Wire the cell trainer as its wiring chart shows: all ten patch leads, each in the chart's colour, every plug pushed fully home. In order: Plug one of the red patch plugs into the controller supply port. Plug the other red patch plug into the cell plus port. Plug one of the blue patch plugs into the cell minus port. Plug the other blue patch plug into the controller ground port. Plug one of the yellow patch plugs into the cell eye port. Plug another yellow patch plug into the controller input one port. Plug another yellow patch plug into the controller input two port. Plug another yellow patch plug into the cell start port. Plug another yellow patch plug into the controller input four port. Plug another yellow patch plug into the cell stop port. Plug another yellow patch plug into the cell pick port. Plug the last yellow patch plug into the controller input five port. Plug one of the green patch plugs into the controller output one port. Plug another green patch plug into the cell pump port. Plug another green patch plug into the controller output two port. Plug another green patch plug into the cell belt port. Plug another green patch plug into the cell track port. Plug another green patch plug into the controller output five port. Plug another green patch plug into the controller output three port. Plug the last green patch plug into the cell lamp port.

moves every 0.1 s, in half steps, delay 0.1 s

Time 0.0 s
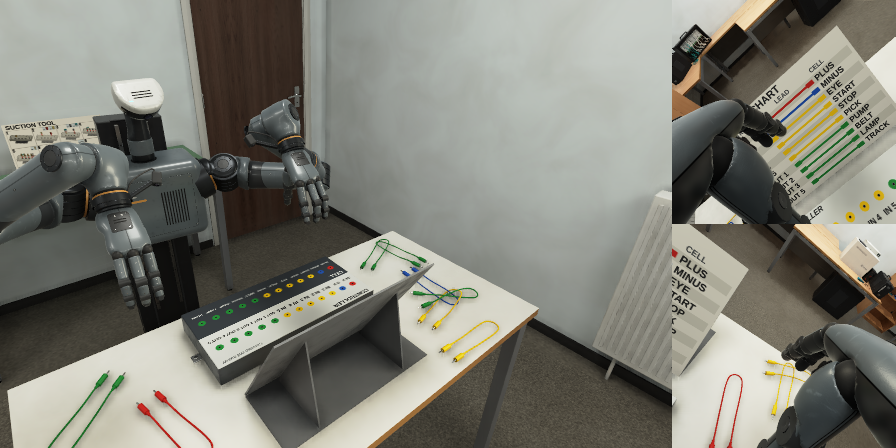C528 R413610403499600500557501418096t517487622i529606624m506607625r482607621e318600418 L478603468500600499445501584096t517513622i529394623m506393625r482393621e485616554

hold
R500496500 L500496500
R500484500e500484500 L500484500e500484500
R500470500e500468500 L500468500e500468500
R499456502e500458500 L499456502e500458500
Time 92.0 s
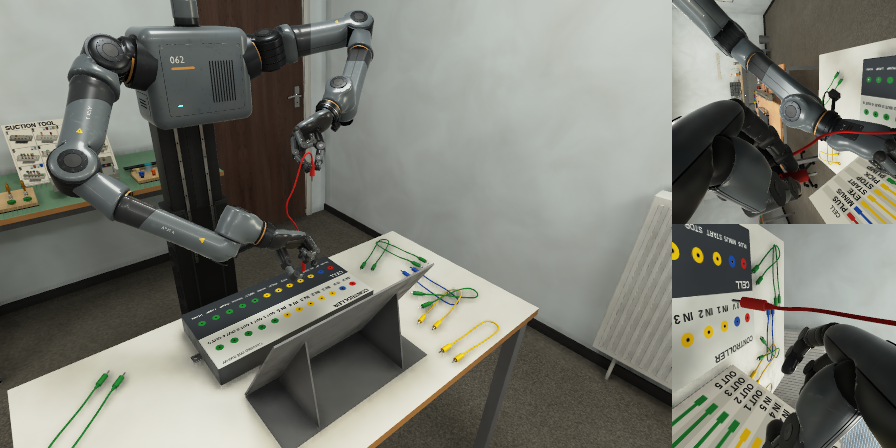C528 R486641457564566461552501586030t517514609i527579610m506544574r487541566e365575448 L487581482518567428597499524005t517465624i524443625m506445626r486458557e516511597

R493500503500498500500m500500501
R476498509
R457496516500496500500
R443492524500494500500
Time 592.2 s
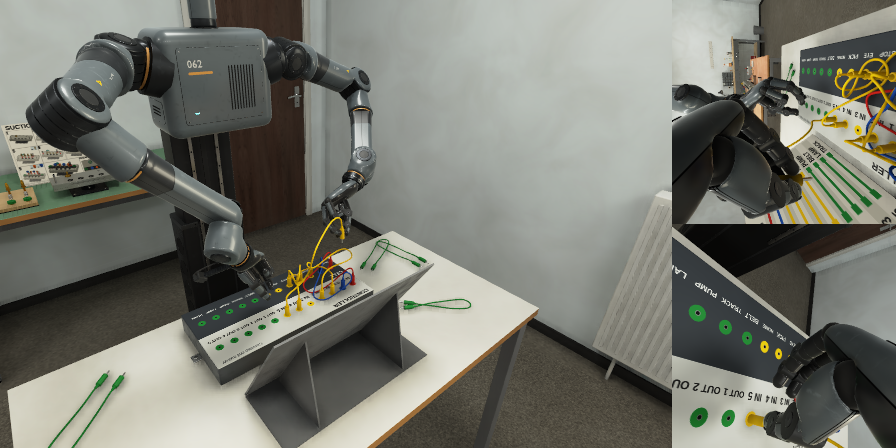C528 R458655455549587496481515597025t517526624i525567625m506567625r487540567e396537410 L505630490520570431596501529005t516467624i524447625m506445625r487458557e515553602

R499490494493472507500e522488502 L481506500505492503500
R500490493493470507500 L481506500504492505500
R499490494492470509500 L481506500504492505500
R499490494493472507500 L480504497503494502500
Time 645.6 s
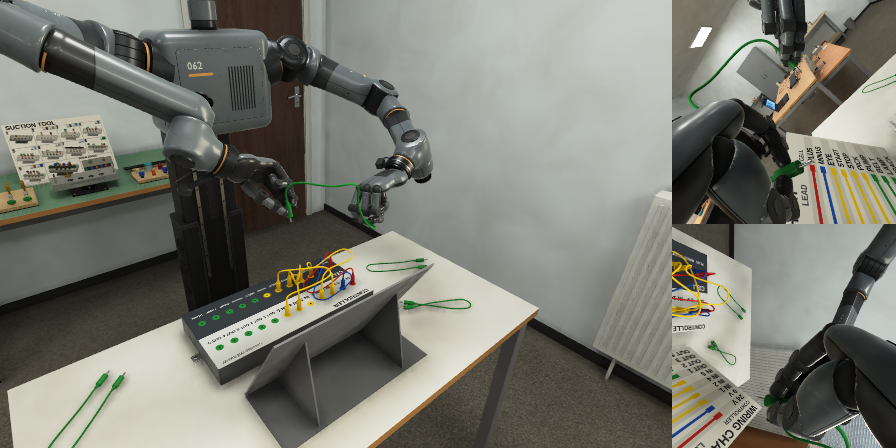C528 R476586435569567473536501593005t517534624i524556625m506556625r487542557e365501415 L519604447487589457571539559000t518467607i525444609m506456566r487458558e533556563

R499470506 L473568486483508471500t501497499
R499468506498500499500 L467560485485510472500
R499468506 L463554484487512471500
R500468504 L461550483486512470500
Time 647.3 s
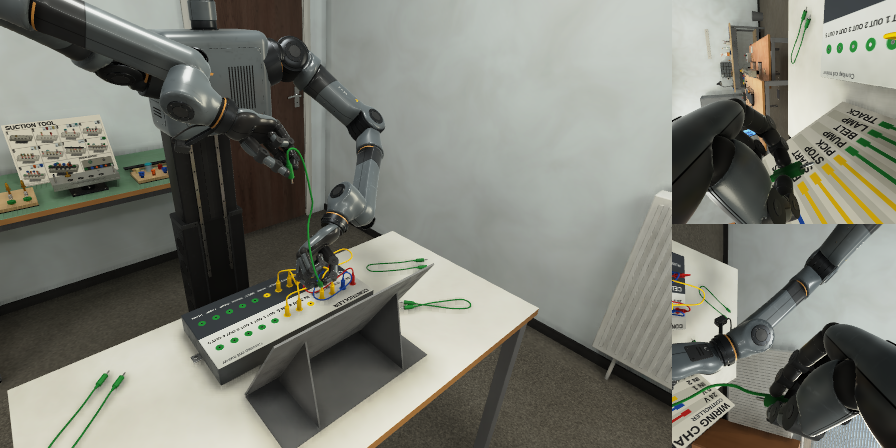C528 R476566438570566473536501593005t517534624i524556625m506556625r487542557e360490422 L495635434523568430595499531000t518467607i525444609m506456566r487458558e523574553

Lt501500500i500501500
Lt500501500i500499500
Lt500502500i500498500
Lt499503500i500497500
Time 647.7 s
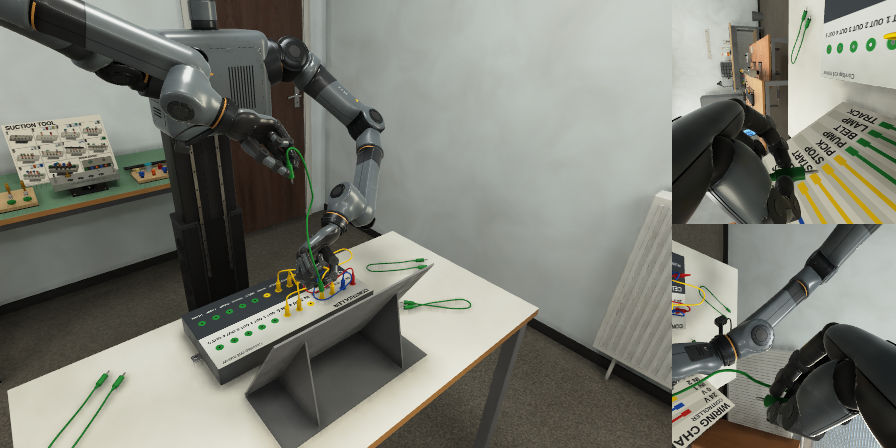C528 R476566438570566473536501593005t517534624i524556625m506556625r487542557e360490422 L495635434523568430595499531001t518468608i525444609m506456566r487458558e523574553

Lt500506500i501492500m500500503r500501503
Lt500510500i501488500m500500506r500501505
Lt500510499i501486500m500500506r500501506
Lt500508500i501490500m500500505r500501505
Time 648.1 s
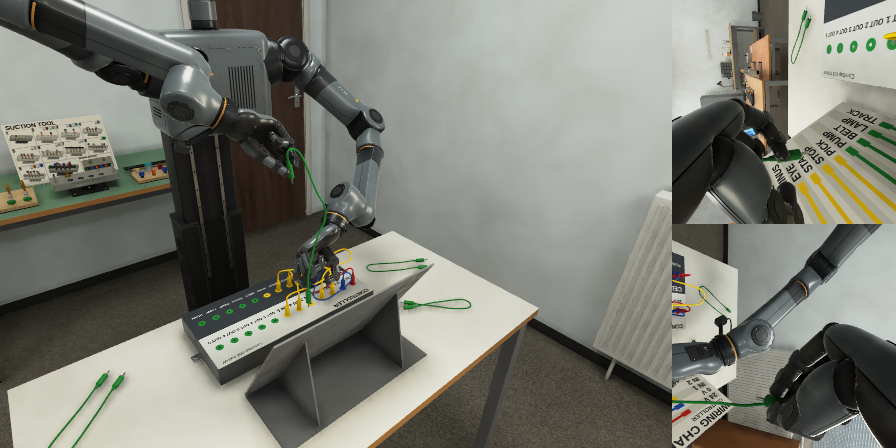C528 R476566438570566473536501593005t517534624i524556625m506556625r487542557e360490422 L495635434523568430595499531014t518476608i526434609m506456570r487459562e523574553

Lm500500503
Lm500500502r500500502
hold
L496500507m500500501
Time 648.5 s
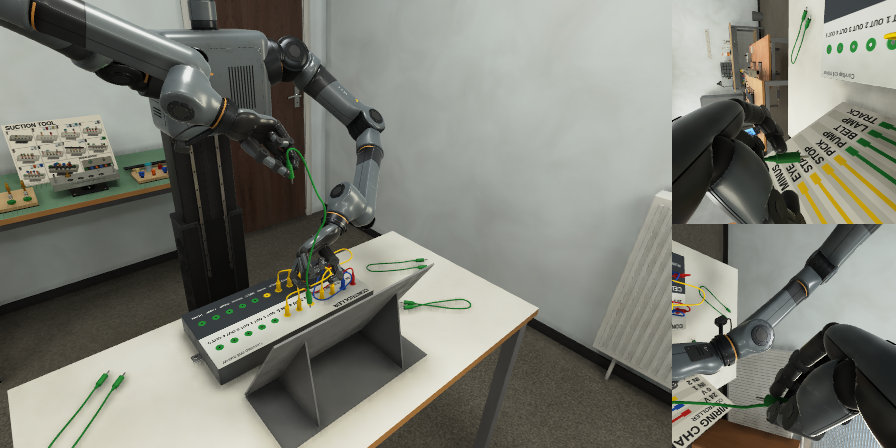C528 R476566438570566473536501593005t517534624i524556625m506556625r487542557e360490422 L495635434523568430595499531023t518481608i526426609m506456574r487460566e523574553

L488504519
L482506536
L480508548
L475508555
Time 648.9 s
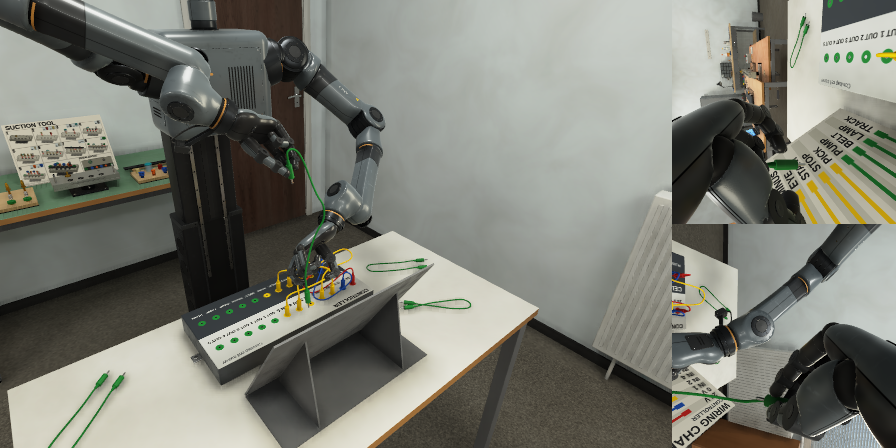C528 R476566438570566473536501593005t517534624i524556625m506556625r487542557e360490422 L493636438523568430595499531024t518481608i526426609m506456575r487460566e524574556

L474508557
L475508555500498500500
L475510555
L476510551
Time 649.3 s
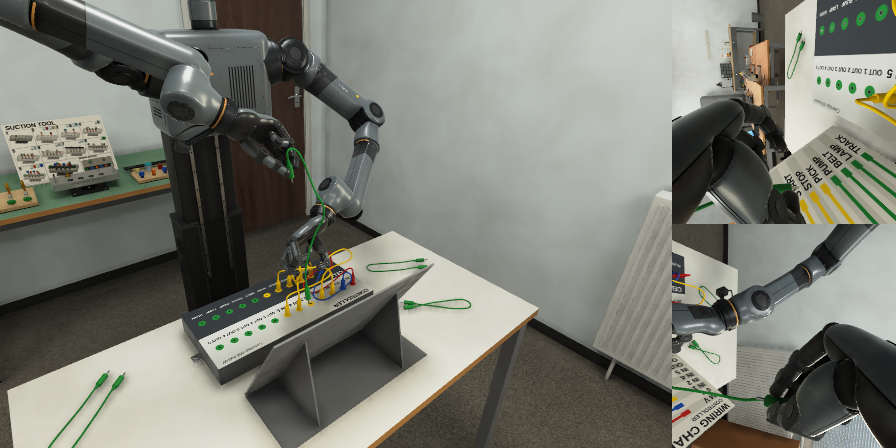C528 R476566438570566473536501593005t517534624i524556625m506556625r487542557e360490421 L487638452524568430595499532024t518481608i526426609m506456575r487460566e524571565

L478508543
L481506535
L487504525
L492502516
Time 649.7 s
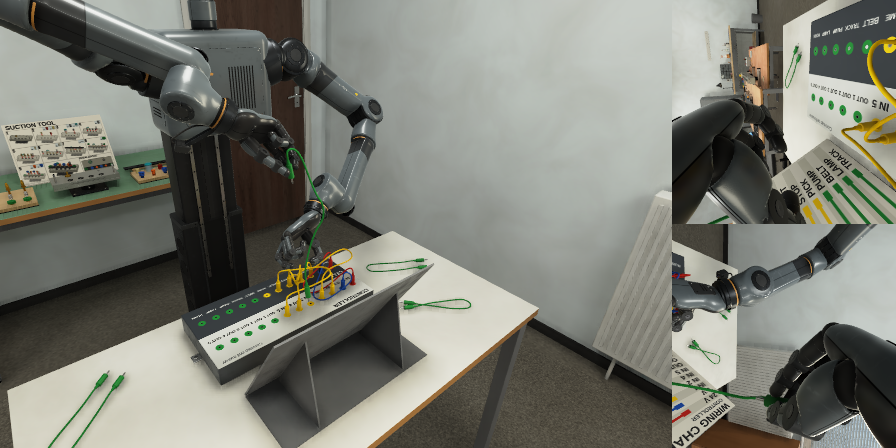C528 R476566438570566473536501593005t517534624i524556625m506556625r487542557e360490421 L482640461524568430595499532024t518481608i526426609m506456575r487460566e523570572

hold
hold
hold
hold
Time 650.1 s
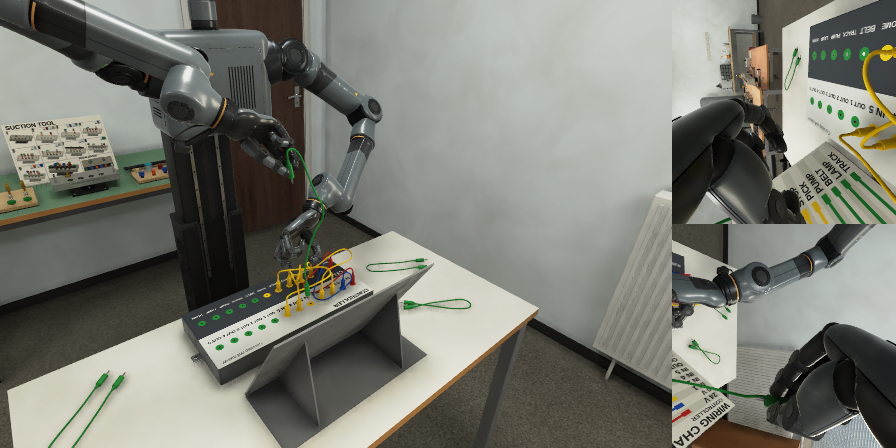C528 R476566438570566473536501593005t517534624i524556625m506556625r487542557e360490422 L482640462524568430595499532024t518481608i526426609m506456575r487460566e523570573

hold
hold
Lt500501503i500497504m500500503
Lt499507510i501489512m500497518
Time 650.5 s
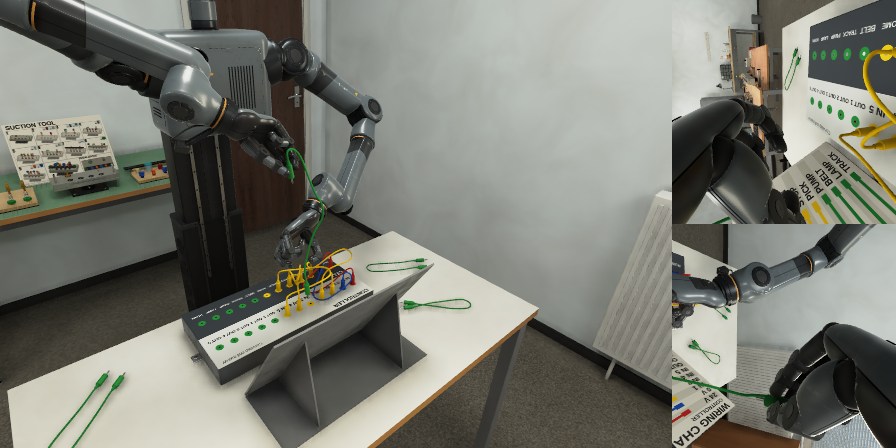C528 R476566438570566473536501593005t517534624i524556625m506556625r487542557e360490422 L482640462524568430595499532024t518481608i526426609m506456575r487460566e523570573

Lt499519515i502477515m500482538
Lt500527511i502476510m500449544
Lt500523504i502482502m500445531
Lm500462512
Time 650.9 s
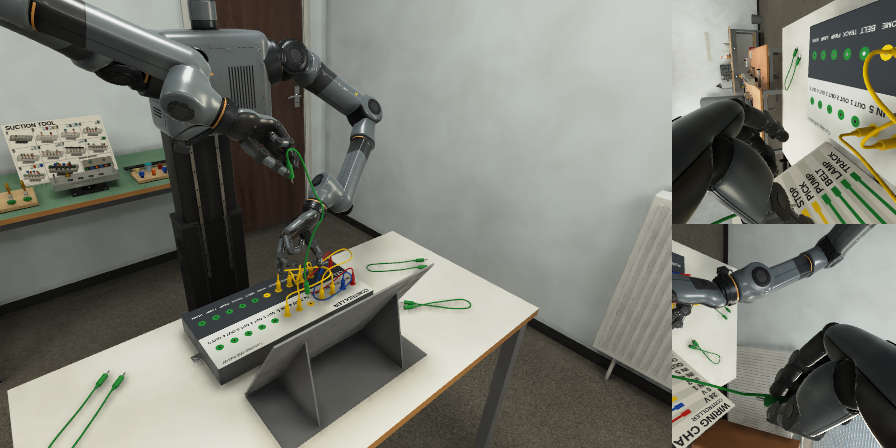C528 R476566438570566473536501593005t517534624i524556625m506556625r487542557e360490422 L482640462524568430595499532076t517504623i529399625m506425621r487460566e523570573

Lt500505499i500497499m500479500
hold
hold
hold
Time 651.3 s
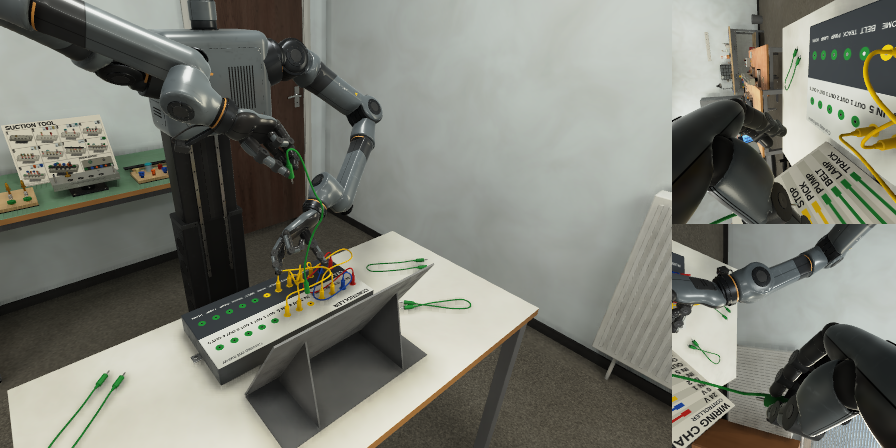C528 R476566438570566473536501593005t517534624i524556625m506556625r487542557e360490422 L482640462524568430595499532096t517513622i529394624m506394625r487460566e523570573

hold
hold
hold
hold
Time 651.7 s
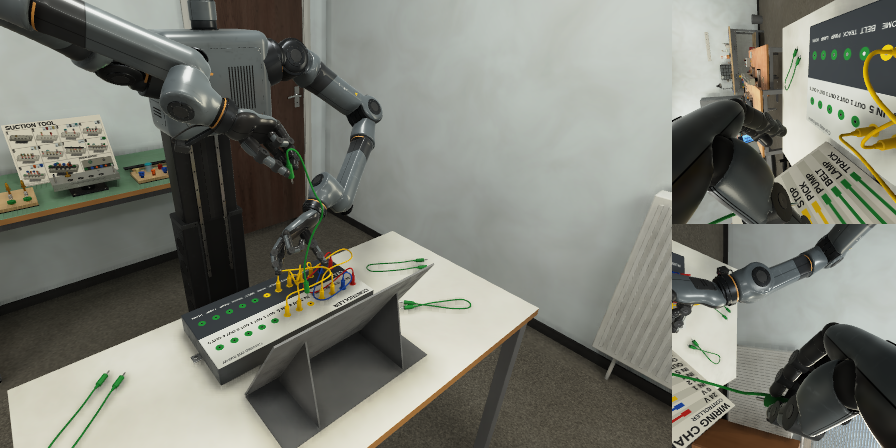C528 R476566438570566473536501593005t517534624i524556625m506556625r487542557e360490422 L482640462524568430595499532096t517513622i529394624m506393625r487460566e523570573

hold
hold
L500500488499498497500t500499501i500502501m500502500e504500486
L498500473499498494500t500494502i499507501m500507500
L499498460498496492500t500489502i499511501m500512500e500512465
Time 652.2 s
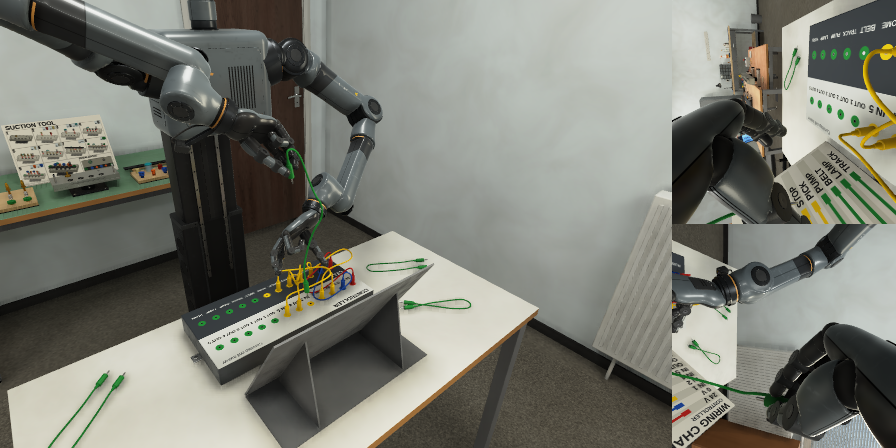C528 R476566438570566473536501593005t517534624i524556625m506556625r487542557e360490421 L482640461525567430595499532096t517512622i529395624m506393625r487460566e523570572

L504498451499494490500t500488501i499512500m500512500
L510498450501494491500t500488500i499511500m500512500
L512498453500496493500t500491499i499511500m500512500
L513498459t500490500i499512500m500512500e503506464
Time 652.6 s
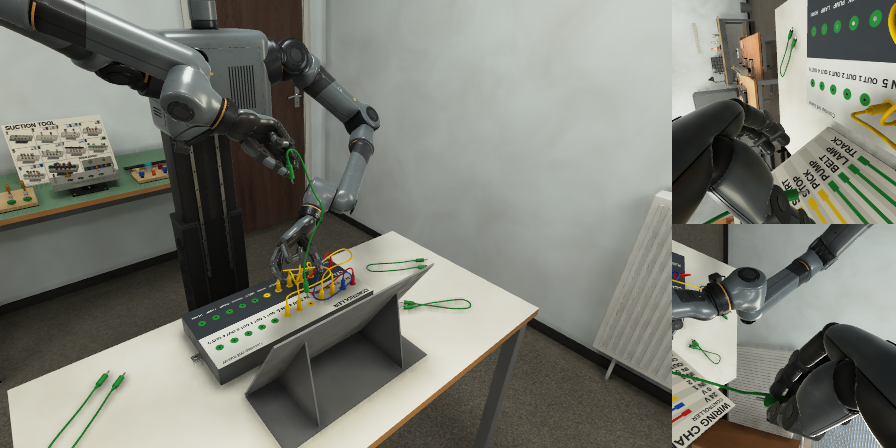C528 R476567438570566473536501593005t517534624i524556625m506556625r487542557e360489421 L483640451532565431593493536074t517499624i528410625m506407625r487460566e520576566

L514498466t500487500i499511500m500512500
L514498473t500488500i499510500m500512500
L510500483t500490500i500505500m500505500
L504500493t500498500i500503500m500504500
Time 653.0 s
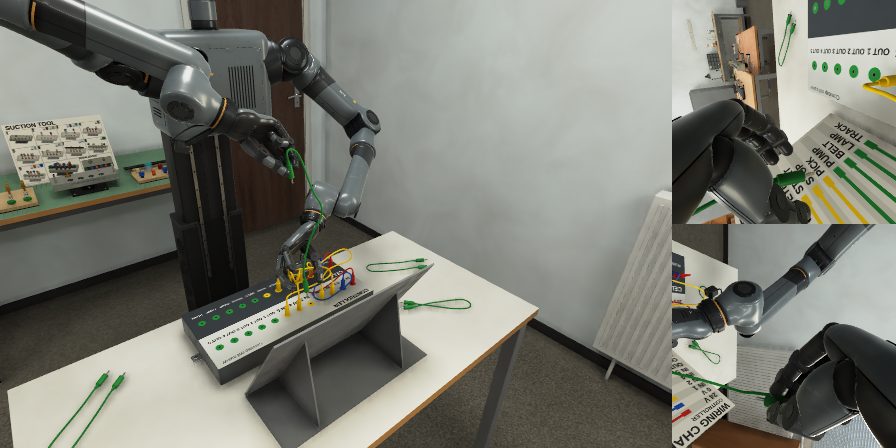C528 R476566438570566473536501593005t517534624i524556625m506556625r487542557e360490422 L486639444533564431593491537045t517485624i526423625m506423625r487460566e521576559

Lt500498500
Li500503500m500502500
Lt500494499i500505499m500504499r500500497
Lt500499500i500501500m500501500r500500501
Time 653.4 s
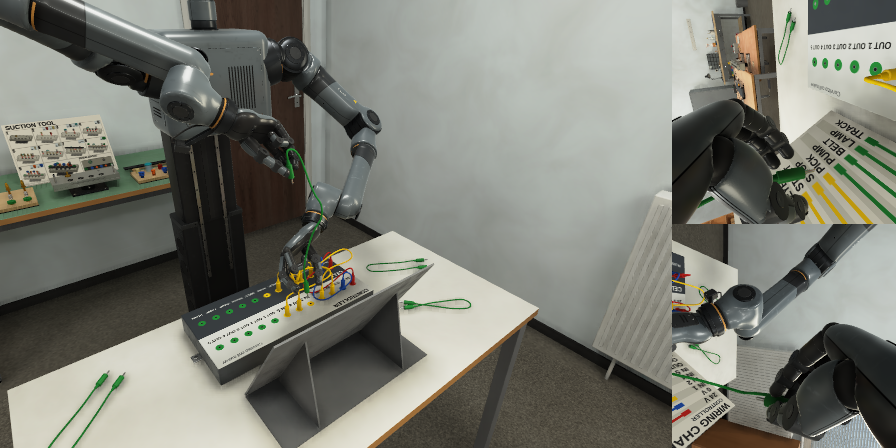C528 R476566438570566473536501593005t517534624i524556625m506556625r487542557e360490422 L486639443533564431593491536038t517481624i526427625m506427625r487460566e521576558

L501500498i500498500m500499500r500500501
hold
Lm500499500
hold
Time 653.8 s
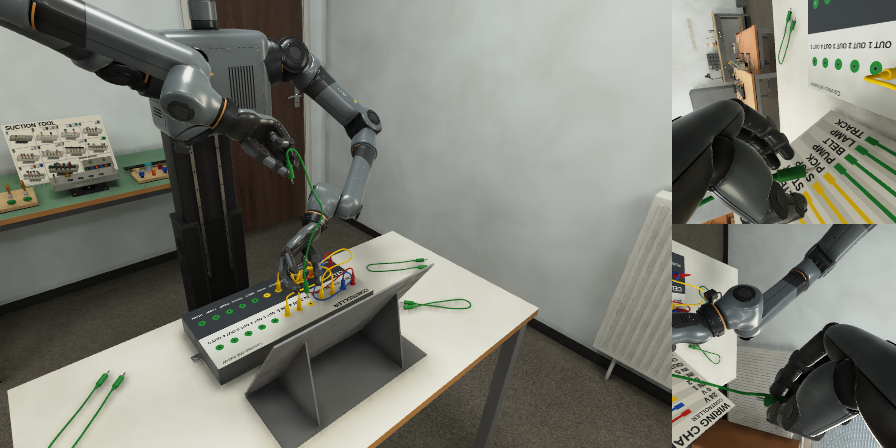C528 R476566438570566473536501593005t517534624i524556625m506556625r487542557e360490422 L486639443533564431593492536036t517479624i526427625m506427624r487460567e521576558

hold
hold
hold
L498502499
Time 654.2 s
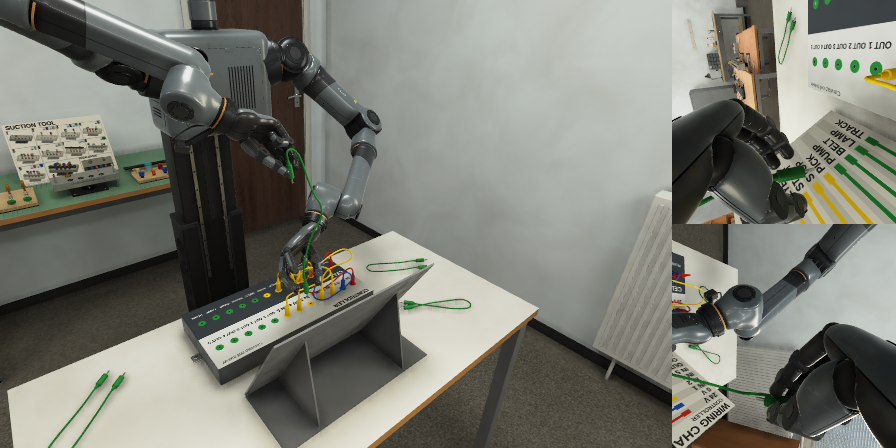C528 R476566438570566473536501593005t517534624i524556625m506556625r487542557e360490422 L486639443533564431593492536036t517480624i526427625m506427624r487460567e521576558

L494502499t500497500i500503500m500503500
Lt500494500i500505500m500505500
Li500505500
Lt500495500i500505500m500505500
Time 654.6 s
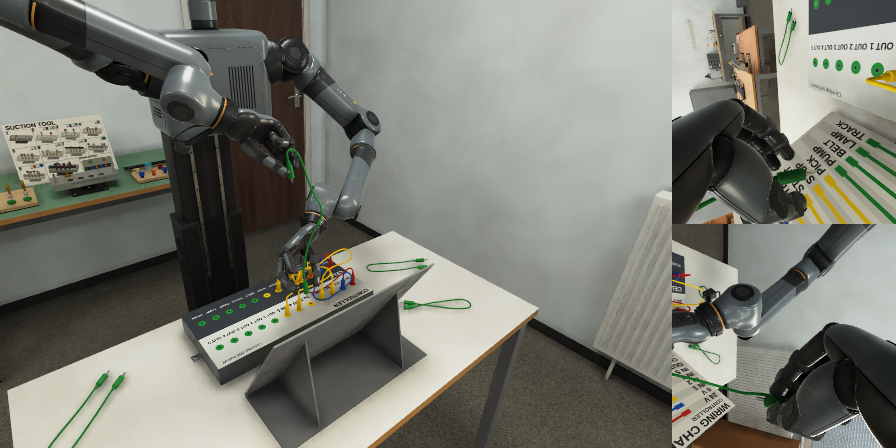C528 R476566438570566473536501593005t517534624i524556625m506556625r487542557e360490422 L485639442533564431593492536031t517477624i526429625m506429624r487460567e521577558

Lt500496500i500505500m500505500
Lt500496500i500505500m500505500
Lt500496500i499505500m500505500
L500500500t500495500i499505500m500505500
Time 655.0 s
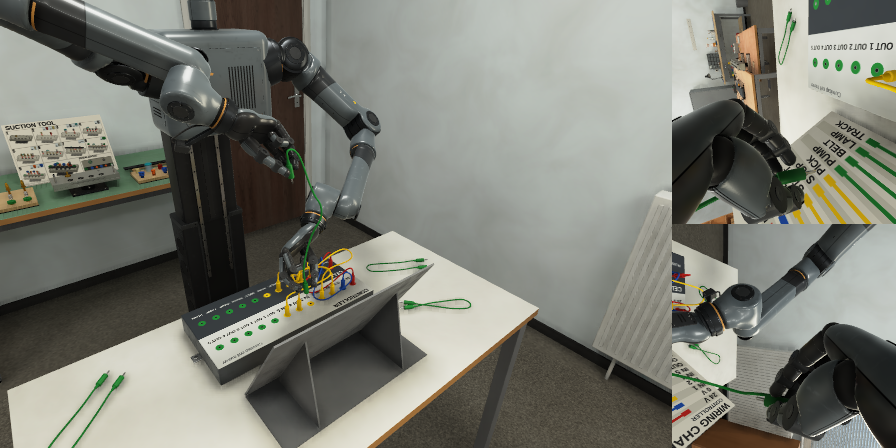C528 R476566438570566473536501593005t517534624i524556625m506556625r487542557e360490422 L485639442533564431593492536019t517471624i525435625m506436624r487460567e521577558

Lt500495500i499506500m500505500
Lt500495500i499506500m500505500
Lt500495500i499506500m500505500
Lt500500499i500501500m500503500
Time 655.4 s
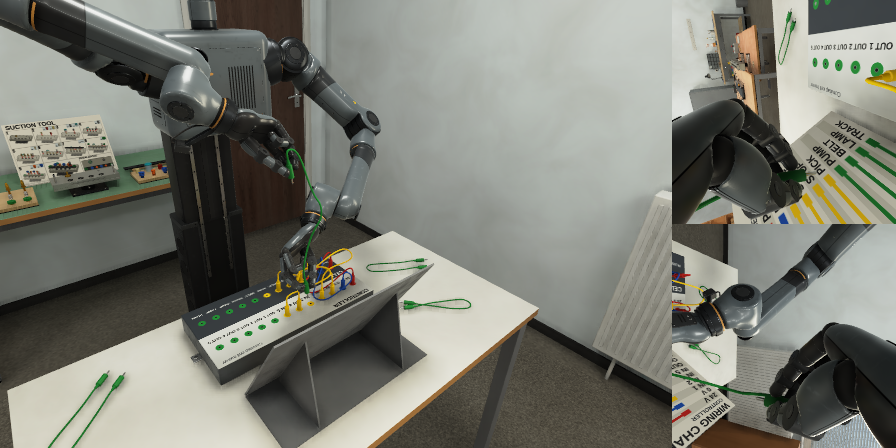C528 R476566438570566473536501593005t517534624i524556625m506556625r487542557e360490422 L485639442533564431593491536009t517467624i525441625m506441625r487460567e521577558

Lt500494498i500505498m500503498
Lt501488497i499507498m500505498r500500497
Lt501487497i499507498m500505498
Lr500500497
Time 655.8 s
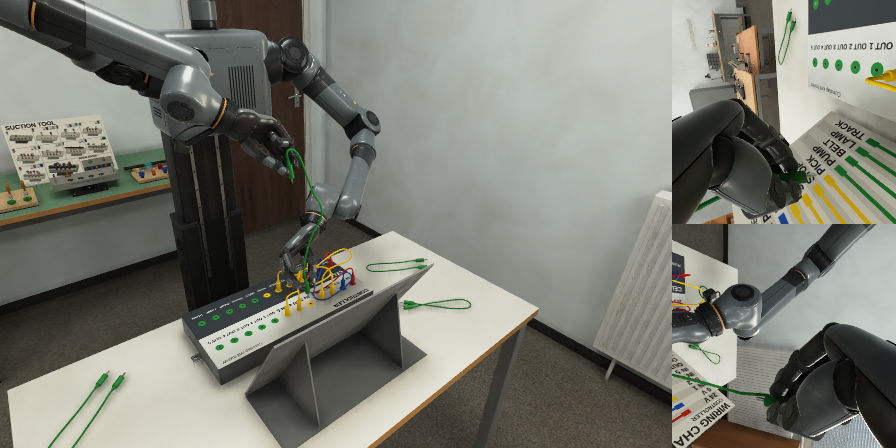C528 R476566438570566473536501593005t517534624i524556625m506556625r487542557e360490422 L485639442533564431593492536006t517466624i524443625m506443624r487459566e521577558

Lr500500497
Lr500500497
hold
Lr500500497
L500500500
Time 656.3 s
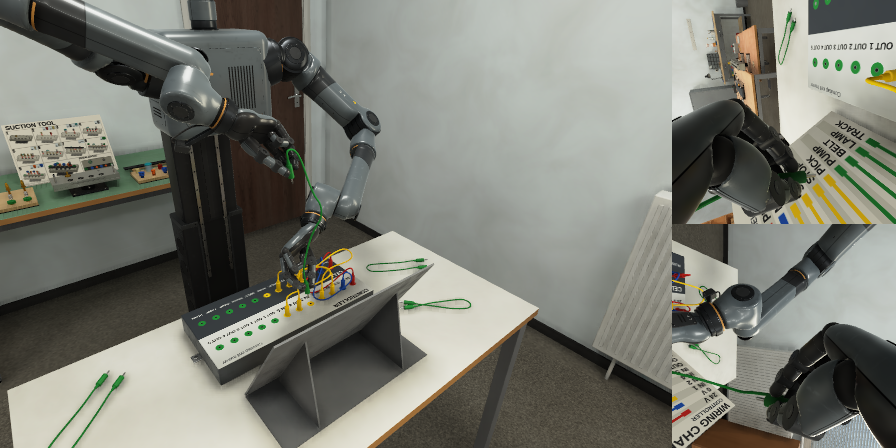C528 R476566438570566473536501593005t517534624i524556625m506556625r487542557e360490422 L485639442533564431593492536006t516466624i524443625m506443625r487459561e521577558

hold
Lr500499498
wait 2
R486514496 L498500499499496502500r500499499
R471530489498502499500 L496500500500490504500
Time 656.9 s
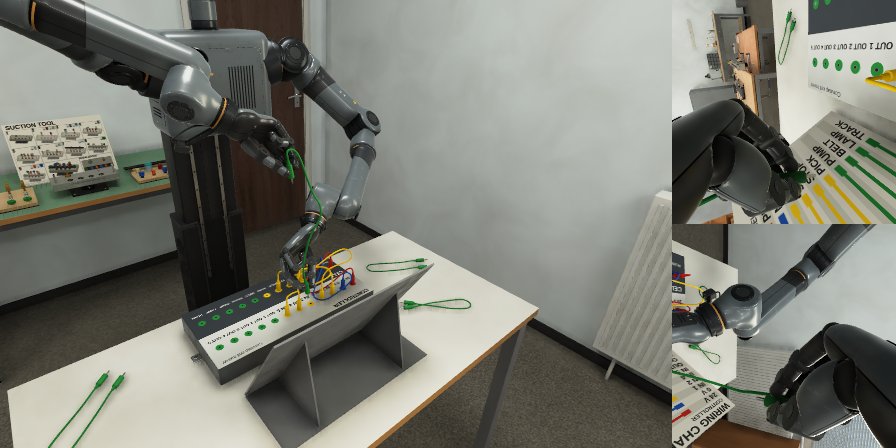C528 R476566438570566473536501593005t517534624i524556625m506556625r487542557e360490422 L485639442533564431593492536006t516466624i524443625m506443625r487458558e521577558

R458544488498504499500e471520501 L494498499501486506500
R448554489500504500500 L491498499501484506500
R446556488500506500500 L490500501501482506500
R445554490500506500500e461528509 L489502503501480506500
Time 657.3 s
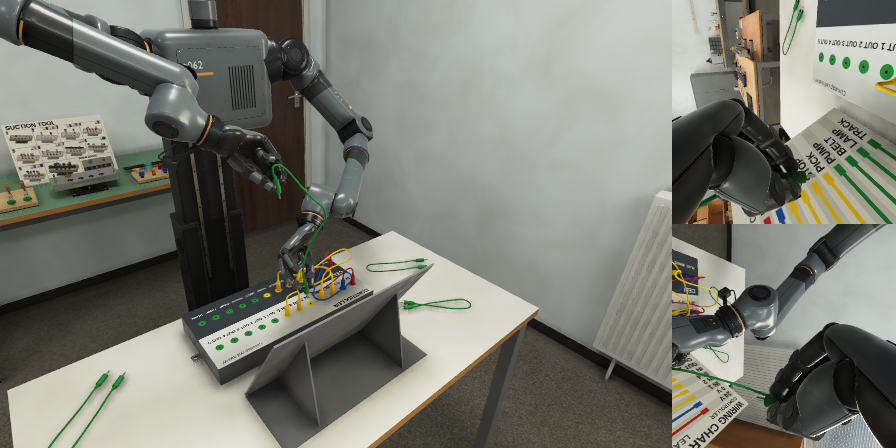C528 R468575436569566471538501593005t517535624i524556625m506556625r487542557e354495422 L484639442537566434589495545006t516466624i524443625m506443625r486458557e514582561

R446554493500504500500e466524510 L488502504501480506500
R448560496500504500500 L485502505501482506500
R451560496500506500500 L483502504499482506500
R451560496 L483504504499480506500
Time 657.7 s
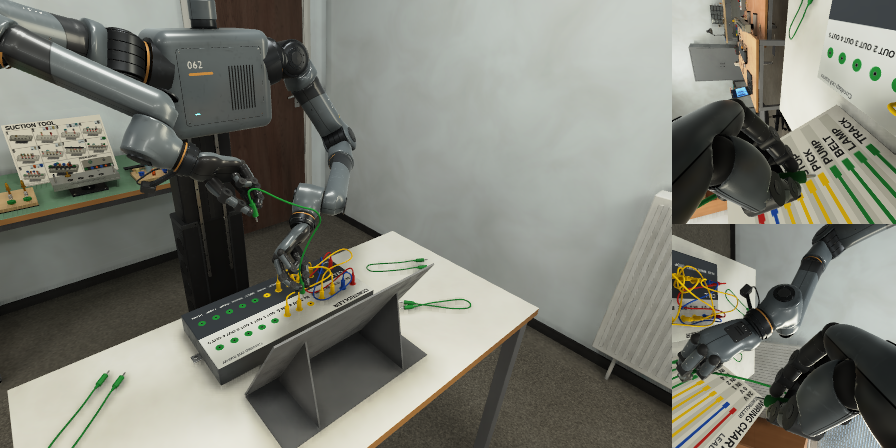C528 R457588434568565468541501591005t517535624i524556625m506556625r487542557e346501423 L482640443543568441582498557005t516466624i524443625m506443625r486458557e502591566

R449562499500506500500 L481502505501480506500
R449562504501508503500 L480502506501482506500
R456554506501506503500 L482502506501484506500e447518510
R465546507500506500500 L485502505500486504500
